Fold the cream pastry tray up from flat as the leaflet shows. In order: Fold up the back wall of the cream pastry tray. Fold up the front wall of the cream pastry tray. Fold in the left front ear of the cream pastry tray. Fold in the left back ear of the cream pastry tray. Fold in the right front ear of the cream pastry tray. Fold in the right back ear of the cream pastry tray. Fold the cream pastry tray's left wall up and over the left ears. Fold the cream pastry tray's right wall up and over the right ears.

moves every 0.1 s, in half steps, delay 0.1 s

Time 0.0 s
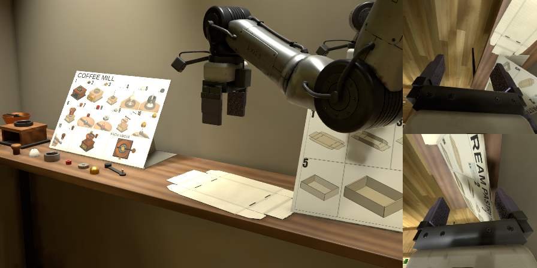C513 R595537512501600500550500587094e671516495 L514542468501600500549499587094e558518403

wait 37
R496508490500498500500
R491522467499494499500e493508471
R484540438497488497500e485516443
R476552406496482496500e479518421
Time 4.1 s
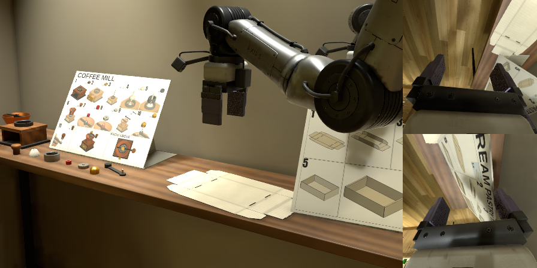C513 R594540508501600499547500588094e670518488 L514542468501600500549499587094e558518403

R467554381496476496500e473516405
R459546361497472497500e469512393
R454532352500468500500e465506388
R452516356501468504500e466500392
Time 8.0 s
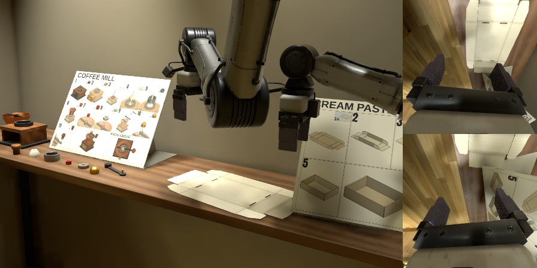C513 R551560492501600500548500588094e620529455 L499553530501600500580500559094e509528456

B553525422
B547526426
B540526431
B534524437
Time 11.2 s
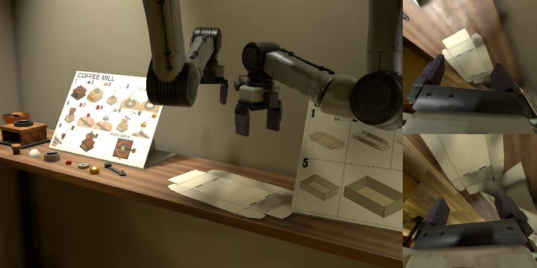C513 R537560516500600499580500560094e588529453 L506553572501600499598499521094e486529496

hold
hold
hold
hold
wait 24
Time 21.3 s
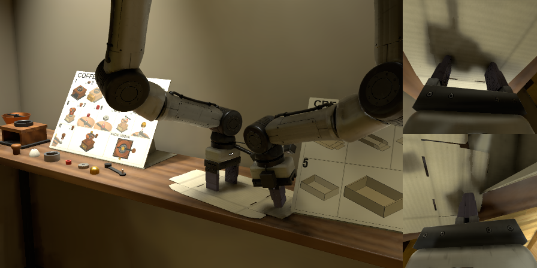C513 R552603502529596505587476457000e589525444 L517606539499600500433499425070e459528492

R512514492 L499526499
R513508493500500500500 L499530499
R513506493 L499534499
hold
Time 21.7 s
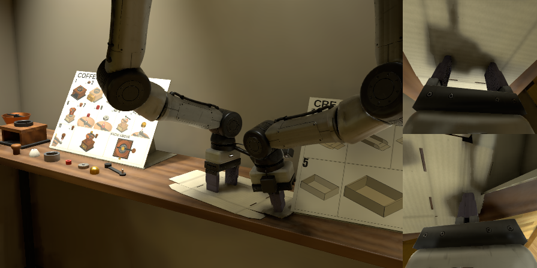C513 R552604501528596506589477460000e590524443 L518606539499600500433499425070e460528492

hold
hold
R517506492 L497534500
R522506491 L496534501
R526506490 L494534500
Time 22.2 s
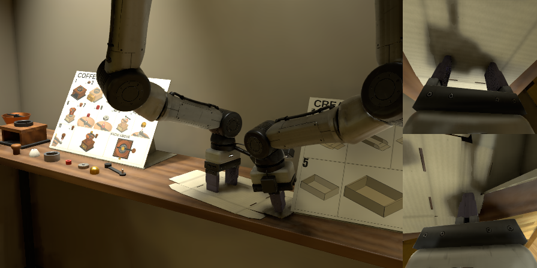C513 R552604501527596506589478459000e590524443 L518606539499600500433499425070e460528492

R526506490 L493534501
R524506491
R524506491 L491534502
R524506491
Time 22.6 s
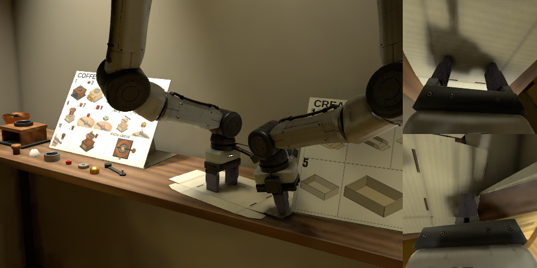C513 R554604500527596506589478459000e592524442 L518606539499600500433499425070e459528492

R524506491 L489534502
R526506493
R526506493 L487532504
R527506491
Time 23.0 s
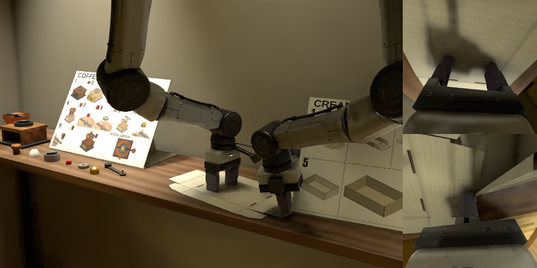C513 R555604499526596506589478460000e593524441 L518606539500600500434499425070e459528492

R529508490
R529508490 L486532505
hold
hold
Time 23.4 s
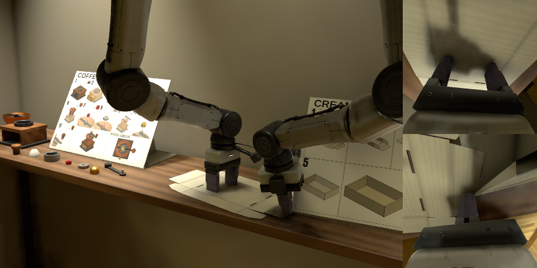C513 R556604500526596507589479460000e594523441 L518606539500600500434499425070e459528492

R527508488
R529506487 L484532504
R530506486
hold
R532506484
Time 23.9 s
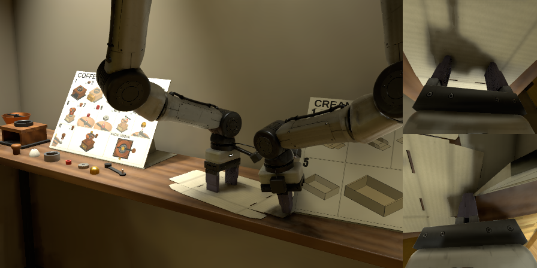C513 R556604500525597507590480461000e595523441 L518606539500600499434499425070e459528492

R533508483
R535508482 L483532505
hold
R538508482 L481532503
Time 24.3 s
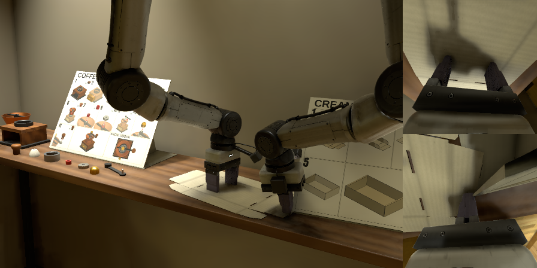C513 R556604500524597508590481461000e595523440 L518606539500600499434499425070e460528492

R539508480
L480532505
R539508478
hold
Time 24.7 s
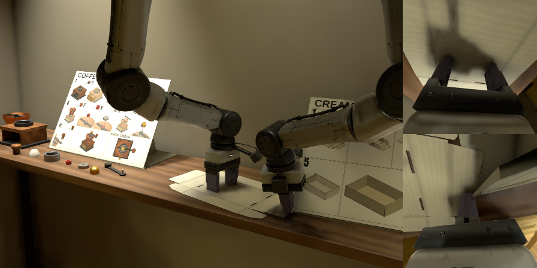C513 R557604500524597508590481461000e596523440 L518606539500600499434499425070e460528492

hold
hold
hold
L480534505
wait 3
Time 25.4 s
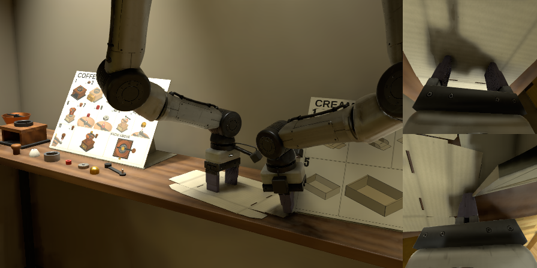C513 R557604500524597509590481461000e596523440 L518606540500600499434499425070e460528492

R536508477
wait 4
R536508477
hold
Re510500499 L479536503
R536508477
L479536506
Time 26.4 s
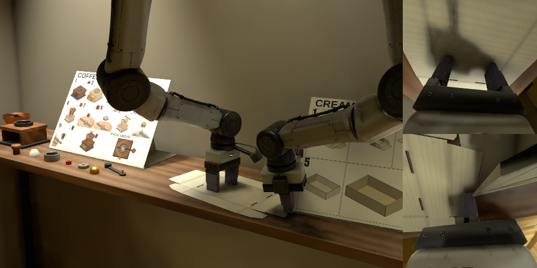C513 R557604500524597509590481461000e597523441 L518606540500600499434499424070e460528492

hold
hold
R536508477
hold
R538508476
L477536505
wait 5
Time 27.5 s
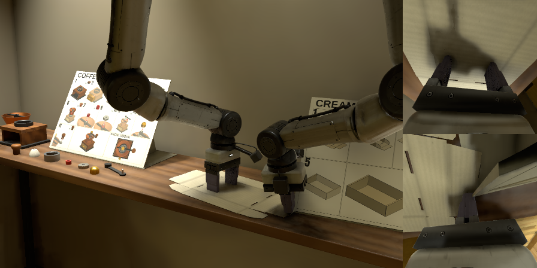C513 R557604500524597509590481461000e597523441 L518606540500600499435499424070e460528492

R536508475
hold
hold
hold
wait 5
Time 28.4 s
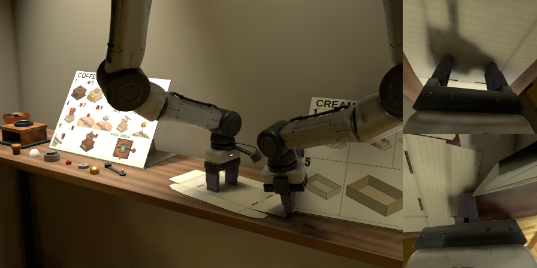C513 R558604500524597509590481461000e597523441 L518606540500600499434499424070e460528492

hold
hold
R535510473
hold
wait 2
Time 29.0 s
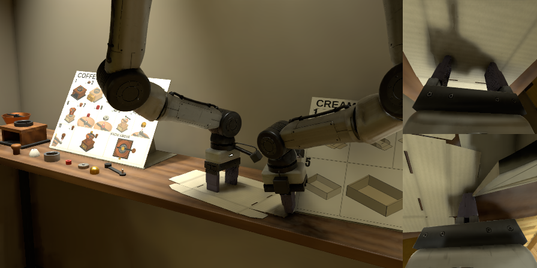C513 R558604500524597509590481461000e597523441 L518606540500600499434499424070e459528492

hold
hold
R536508475
hold
hold
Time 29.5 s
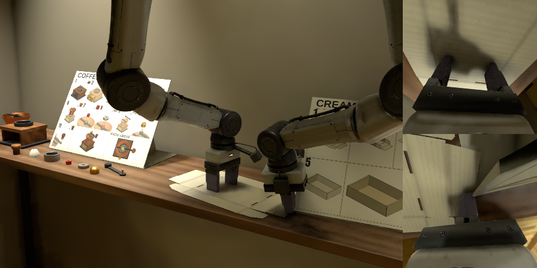C513 R558604500524597509590481461000e597523441 L518606540500600499434499425070e460528492

hold
hold
R536508475
hold
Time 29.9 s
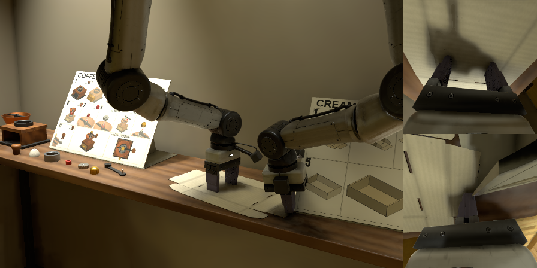C513 R558604500524597509590481461000e597523441 L518606540500600499434499425070e460528492

hold
hold
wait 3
R536508475
hold
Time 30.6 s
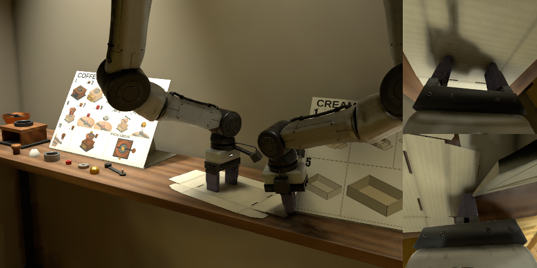C513 R558604500524597509590481461000e597523441 L518606540500600499434499425070e460528492

hold
hold
R537508472
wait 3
R535508473
hold
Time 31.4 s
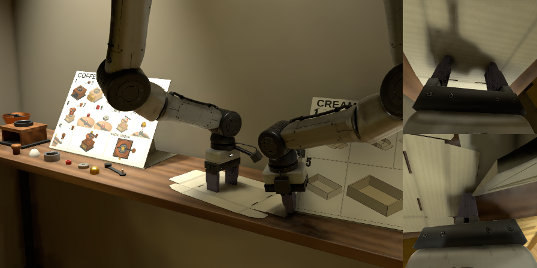C513 R558604500524597509590481461000e598523440 L518606540500600499434499425070e460528492

hold
hold
hold
hold
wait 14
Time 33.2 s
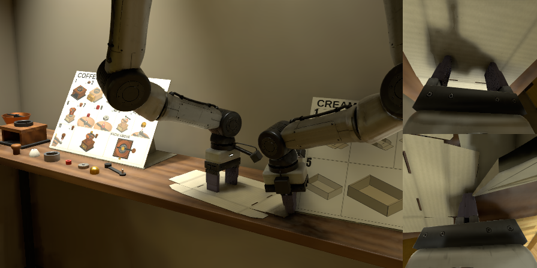C513 R558604500524597509590481461000e597523440 L518606540500600499434499425070e460528492

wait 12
R535508476
hold
hold
hold
hold
R534508475
hold
hold
hold
hold
hold
hold
hold
hold
hold
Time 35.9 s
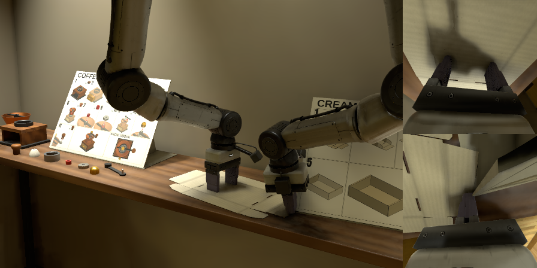C513 R559604499525596509590481461000e598523440 L518606540500600499434499425070e460528492

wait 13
R534510475
hold
hold
hold
R534510477
hold
hold
hold
R534510475
hold
hold
R534508477
hold
hold
hold
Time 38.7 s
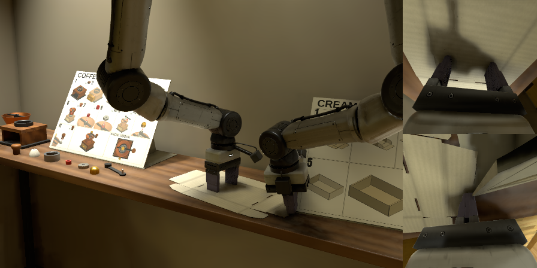C513 R559604499525596509590481461000e598523440 L518606540500600499434500425070e460528492

R532508476
R503500497500500500500 L504500499500500500500
L506500497
L504502499
